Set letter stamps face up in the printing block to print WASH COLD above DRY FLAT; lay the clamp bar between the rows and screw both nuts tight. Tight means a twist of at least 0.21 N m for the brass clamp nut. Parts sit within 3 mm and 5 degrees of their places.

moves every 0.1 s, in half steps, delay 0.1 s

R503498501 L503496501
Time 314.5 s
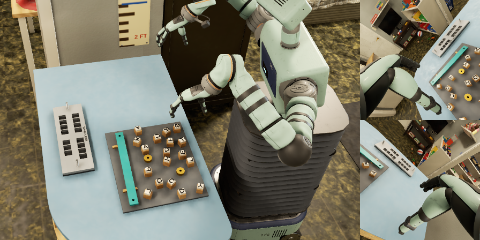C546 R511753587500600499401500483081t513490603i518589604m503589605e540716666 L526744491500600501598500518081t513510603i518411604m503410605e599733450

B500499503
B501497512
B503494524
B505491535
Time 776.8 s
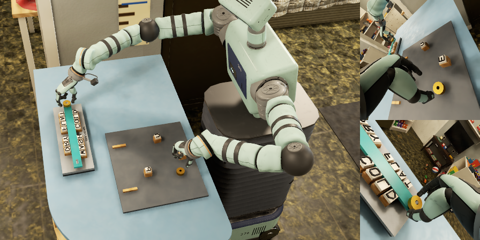C546 R413814562499600499413499451021t513515604i513563605m506536563e488767626 L525808494500600500575500434027t512488604i513433605m505464562e600735444

L501504502
L501510502
L503518503
L503524503502500499500
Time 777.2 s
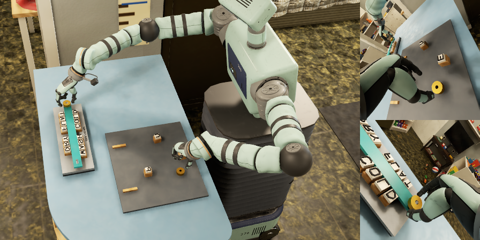C546 R413814562499600499413499451021t513515604i513563605m506536563e488767626 L525810494501600500575500434027t512488604i513433605m505464562e599736444

L501530502
L501532502e479510498
L503530501
L503526501
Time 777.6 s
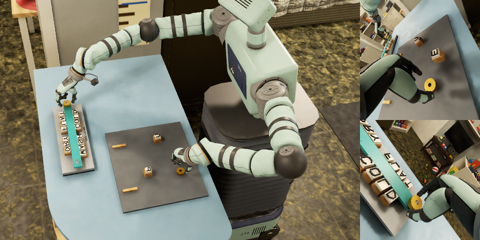C546 R413814562499600499413499451021t513515604i513563605m506536563e488767626 L525817495501600501575500434027t512488604i513433605m505464562e596738444

L503520503
L503514503
L501506502
hold
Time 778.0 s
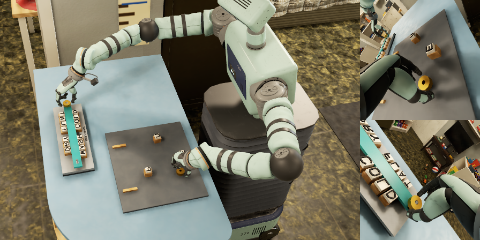C546 R413814562499600499413499451021t513515604i513563605m506536563e488767626 L525822495501600501575500434027t512488604i513433605m505464562e594740443

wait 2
Lt500497500i500503500
Lt500495500i500505500
hold
L503498501t500496500i500505500
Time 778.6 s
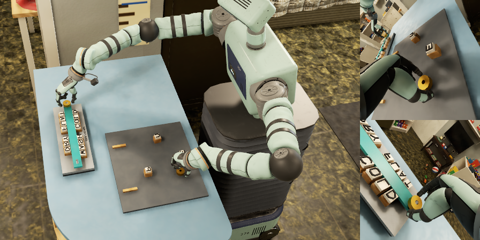C546 R413814562499600499413499451021t513515604i513563605m506536563e488767626 L525822495501600501575500434023t512485604i513436605m505464562e594740443

Lt500496500i500504500
Li500504500
Lt500496500i500504500
Lt500496500i500504500
Lt500499500i500499500
Lt501495499i501505499
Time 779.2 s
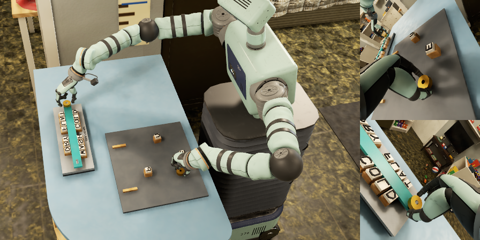C546 R413814562499600499413499451021t513515604i513563605m506536563e488767626 L525822494501600501575500434016t512481605i513440605m505464562e594740443

Lt501489497i501511497m500500497
Lt501485496i502517496
hold
L501494504t501485496i502516496m500500497
L501482504
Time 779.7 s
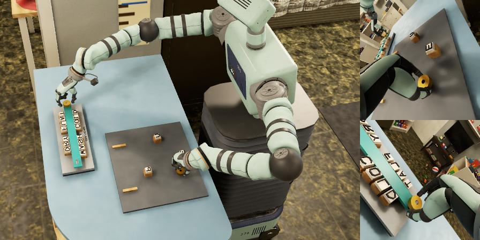C546 R413814562499600499413499451021t513515604i513563605m506536563e488767626 L525822494501600501575500434014t513479604i513442605m505463559e594740443

L501466502m500500497
L501450502m500500497
L495440504
L471442503498492501500
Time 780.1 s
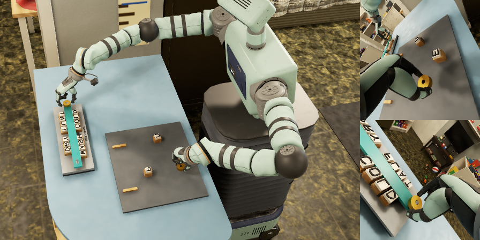C546 R413814562499600499413499451021t513515604i513563605m506536563e488767626 L525814494501600501575500434014t513479604i512442605m505463556e597738444

L446452501498484501500m500500498
L429464502501480502500
L423474501501478502500
L420486500500476500500
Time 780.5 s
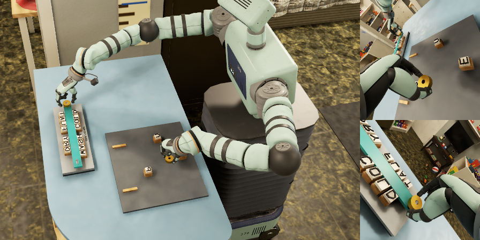C546 R413814562499600499413499451021t513515604i513563605m506536563e488767626 L512805494500600501582500443014t513479604i512442605m505463554e591736444

L420494500500474500500m500499499e426504511
L419494503499474503500
L421494502499474503500
L421500502499472503500
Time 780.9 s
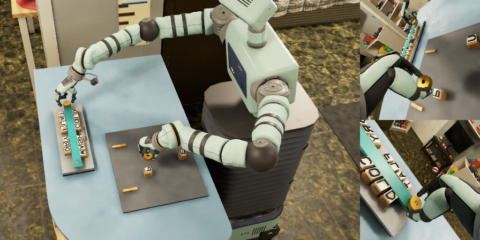C546 R413814562499600499413499451021t513515604i513563605m506536563e489766625 L494804494501600501592500460014t513479604i512442605m505462553e576737447

L416498501499472503500
L418496499499474503500
L420496500499474503500e432506536
L421496502499474503500
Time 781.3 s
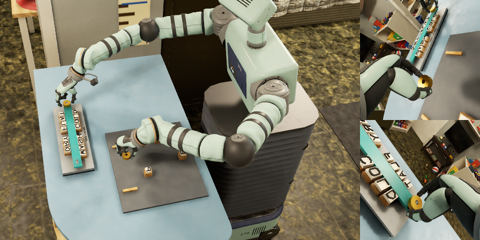C546 R413814562499600499413499451021t513515604i513563605m506536563e488766625 L475804494501600501598499480014t513479604i512442605m505462553e562739452

L421496502499474503500
L420498500499474503500
L420500500499474503500
L420500500499474503500
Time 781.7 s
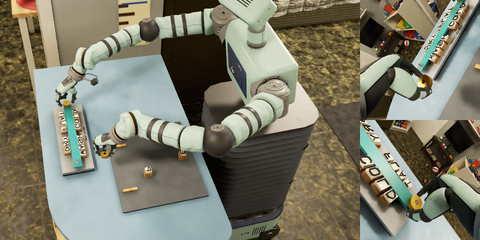C546 R413814562499600499413499451021t513515604i513563605m506536563e488766626 L457804494501600501600499500014t513479604i512442605m505462553e548741461

L422498500497474503500
L431496501497474503500
L440496502499478503500
L458504501499486503500
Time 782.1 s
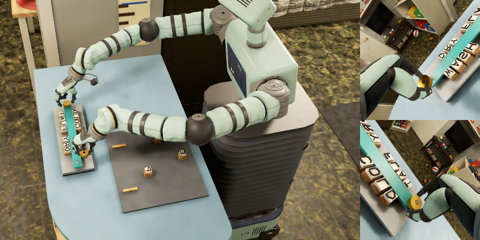C546 R413814562499600499413499451021t513515604i513563605m506536563e488766626 L440804494500600501598499519014t513479604i512442605m505462553e535745475

L479514498499492503500
L493516498
L502512499
L504506501
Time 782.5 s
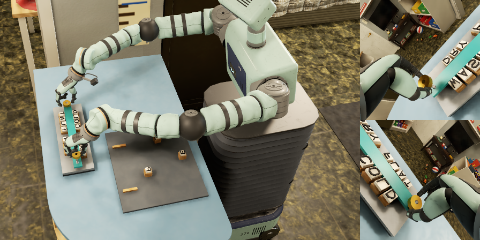C546 R413814563499600499413499451021t513515604i513563605m506536563e488766626 L435807494500600501597500524014t513479604i512442605m505462553e530749483

hold
hold
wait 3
L506496498
L508496498t500485496
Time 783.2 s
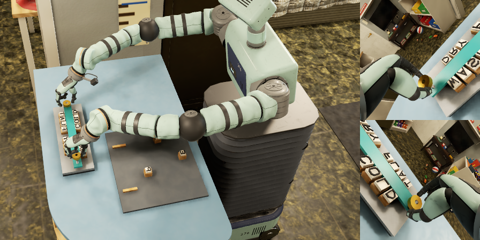C546 R413814563499600499413499451021t513515604i513563605m506536563e488766626 L435808494499600501597500524014t513479604i512442605m505462553e530750483

hold
hold
hold
L503498501
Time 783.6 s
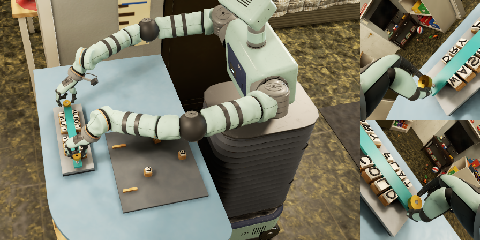C546 R413814563499600499413499451021t513515604i513563605m506536563e488766626 L436808493499600501597500524014t512479604i512442605m505462553e530749482

L501502502
L500502500
L502500499
hold
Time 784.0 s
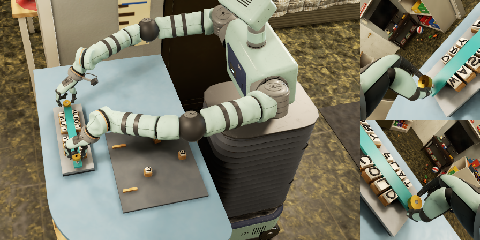C546 R413814563499600499413499451021t513515604i513563605m506536563e488766626 L435809493500600501597500524014t512479604i512442605m505462553e530750483

L504498501
hold
hold
hold
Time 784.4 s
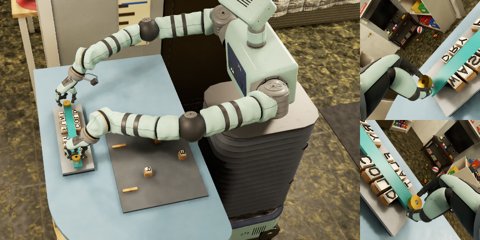C546 R413814563499600499413499451021t513515604i513563605m506536563e488766626 L435810493499600501597500524014t512479604i512442605m505462553e530751483

hold
L505496503
L505498503
hold
L504498501
L504498501
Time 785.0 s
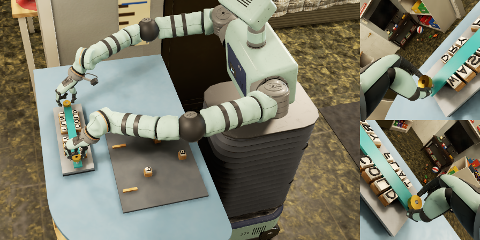C546 R413814563499600499413499451021t513515604i513563605m506536563e488766626 L435810493499600501597500524014t512479604i512442605m505462553e530751483

L503498501
L503498501
L504498501
L505498503
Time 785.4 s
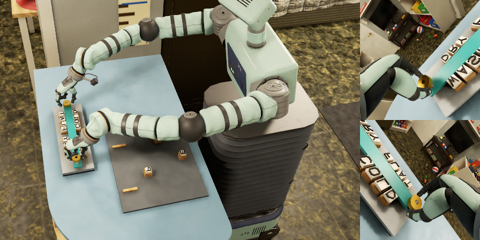C546 R413814563499600499413499451021t513515604i513563605m506536563e488766626 L435810493499600501597500524014t512479604i512442605m505462553e530751483

L504498501
L504498501
L504498501
L504498501
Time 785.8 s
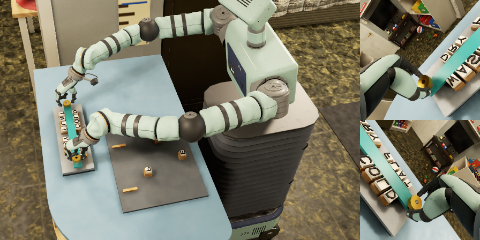C546 R413814563499600499413499451021t513515604i513563605m506536563e488766626 L435811493499600501597500524014t512479604i512442605m505462553e530751483

L504498501
L504498501
L504498501
L504498501
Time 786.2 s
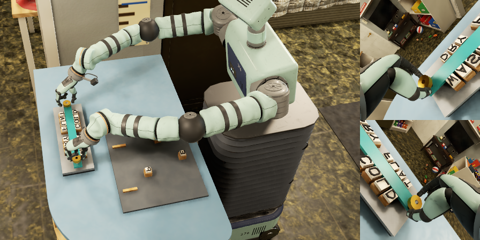C546 R413814563499600499413499451021t513515604i513563605m506536563e488766626 L435811493499600501597500524014t512479604i512442605m505462553e530752483

L504498501
L503498503
L503500503
hold
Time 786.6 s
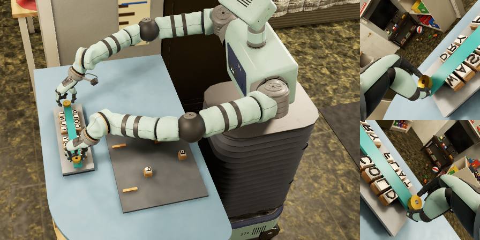C546 R413814563499600499413499451021t513515604i513563605m506536563e488766626 L435812493499600501597500524014t512479604i512442605m505462553e530752483

L504498501
hold
L504498501
L504498501
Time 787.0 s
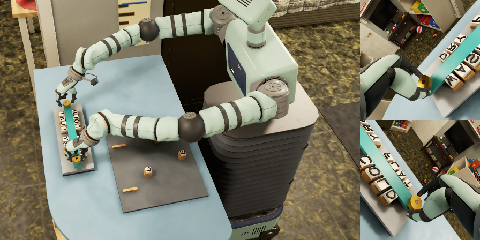C546 R413814563499600499413499451021t513515604i513563605m506536563e488766626 L435812493499600501597500524014t512479604i512442605m505462553e530752483

L504498501
L504498501t503485496
L504498501
L504498501
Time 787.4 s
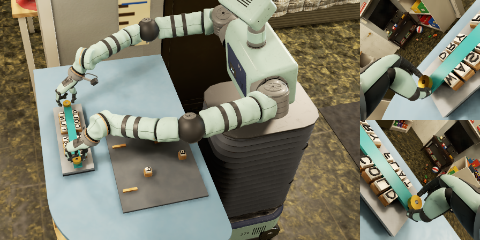C546 R413814563499600499413499451021t513515604i513563605m506536563e488766626 L435813493499600501597500524014t512479604i512443605m505462553e530753483

hold
L504498501
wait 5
Lt500496499i500504499m500500501
Lt500504500i500496500m500500502
Lt500505500i500495500
Lm500500502
L503498501m500500502
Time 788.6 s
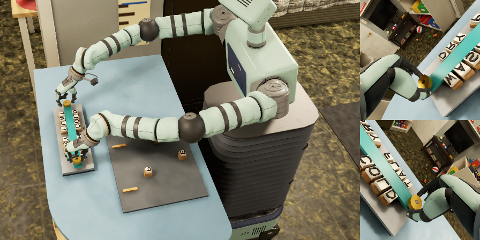C546 R413814563499600499413499451021t513515604i513563605m506536563e488766626 L435813493499600501597500524018t512482604i512440605m505462554e530753483

hold
Lt500499500i500501500m500500502
Lt500495500i500505500
Lt501490499i501510499
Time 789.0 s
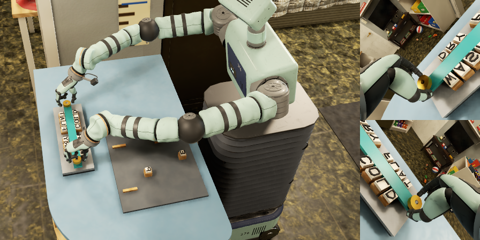C546 R413814563499600499413499451021t513515604i513563605m506536563e488766626 L435813493499600501597500524021t512484604i512438605m505462557e530753483

Lt501487498i501513498m500500501
Lt499488498i502511498
Lt498489498
Lt497489498i504511498
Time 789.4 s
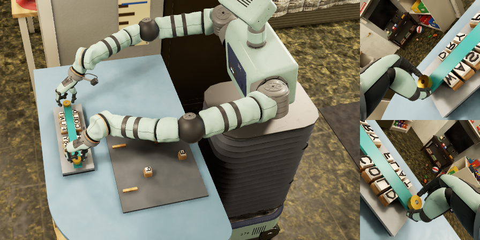C546 R413814563499600499413499451021t513515604i513563605m506536563e488766626 L435813493499600501597500524015t512480604i513442605m505463558e530753483

L504496501t496488498i504511497
Lt496487498i505512497m500500501
Lt496486498i504512497
Lt497485498i504513497
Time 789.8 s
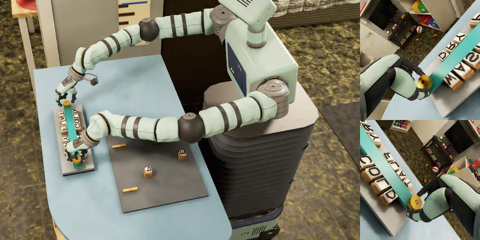C546 R413814563499600499413499451021t513515604i513563605m506536563e488766626 L435813493499600501597500524013t506479604i518443605m505463558e530753483

Lt498485498i502513497
Li500513497
Lt496497500i503503500
Lt495500500i504499500
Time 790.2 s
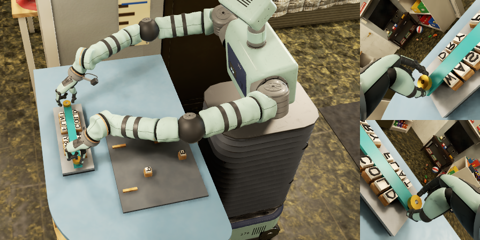C546 R413814563499600499413499451021t513515604i513563605m506536563e488766626 L435813493499600501597500524006t499474604i526448605m505463559e530753483

Lt496502500
Lt500504500i499496500
Lt508507500i493493500
Lt514508500i487492500
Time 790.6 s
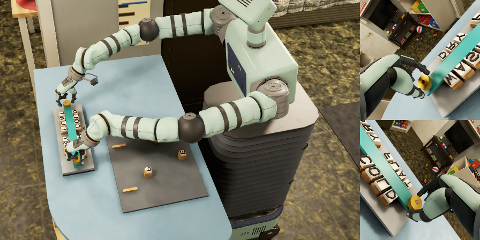C546 R413814562499600499413499451021t513515604i513563605m506536563e488766626 L435813493499600501597500524010t496476604i528445605m505463559e530753483

Lt515507500i486494500
Lt510501499i490500499
Lt505494499i495507499
Lt502488498i499512498
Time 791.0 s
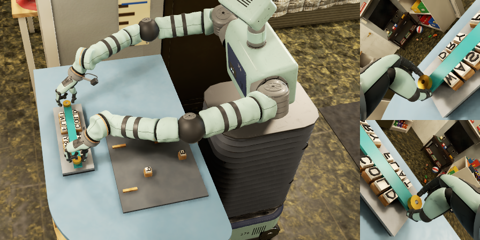C546 R413814563499600499413499451021t513515604i513563605m506536563e488766626 L435813493499600501597500524019t511482604i513439605m505463559e530753483

Lt499488498i501512498
Li502511498
Lt498489498i503511498
Lt497488498i504511497
Lt496487498i505511497
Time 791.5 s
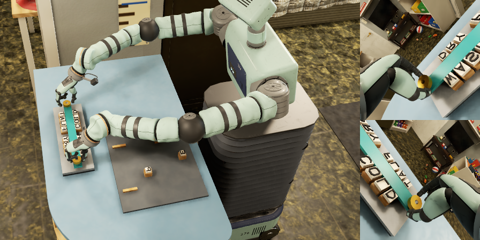C546 R413814563499600499413499451021t513515604i513563605m506536563e488766626 L435813493499600501597500524015t510480604i513442605m505463559e530753483

Lt496486498i505512497
Lt497486498i504513497
Lt499485498i503513497
Lt500486498i501513497
